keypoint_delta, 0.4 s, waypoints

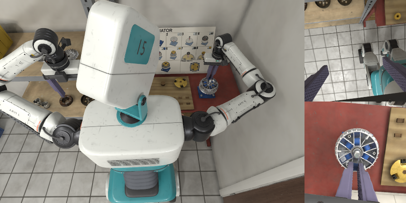R 332 796 702, 0 100 0, -100 0 6, 11. L -326 581 432, 0 100 0, 100 0 4, 128. Base. Camera 912, -2 83 55, 100 2 0

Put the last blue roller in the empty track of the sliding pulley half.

R501498500489500500510500498 L500500500 B500500500
